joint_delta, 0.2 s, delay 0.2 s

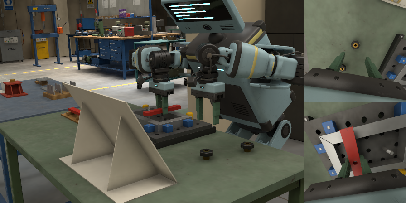R joints 129 3 -86 82 95 -95 79, 497 54 96, 0 0 -100, 1 -100 0, 28. L joints 132 58 -84 92 95 -103 35, 544 375 137, 0 0 -100, 1 -100 0, 62. Torso joints 309. Base. Camera 1335 1242 465, -54 -81 -22, -83 56 -5

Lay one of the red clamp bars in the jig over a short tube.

R500500495501500505500472 L500500500501500500500500 B500500500
